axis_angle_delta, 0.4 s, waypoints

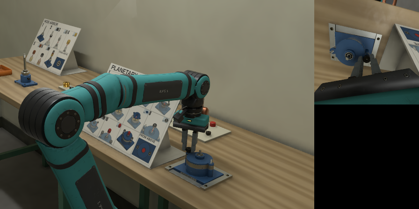R 243 -241 80, 0 0 -100, 56 83 0, 21. Base. Camera -1027 165 696, 92 -21 -33, -20 -98 5

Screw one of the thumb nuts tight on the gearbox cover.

position: 0.0 -0.1 0.0; rotation: 0.00 0.00 -1.00 55.5; gripper: 1.4
base: 0.0 0.0 0.0
